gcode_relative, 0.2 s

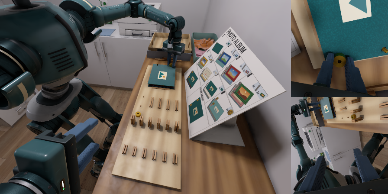R 333 -277 1064, 0 89 -47, 0 -47 -89, 51. L 480 309 905, 0 0 -100, -91 42 0, 21. Base. Camera 476 -388 1316, -15 69 -71, 98 20 -2

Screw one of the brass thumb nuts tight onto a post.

T2 G91 G1 X0.0 Y0.0 Z0.0 A0.0 B0.0 C-25.7 S0.0
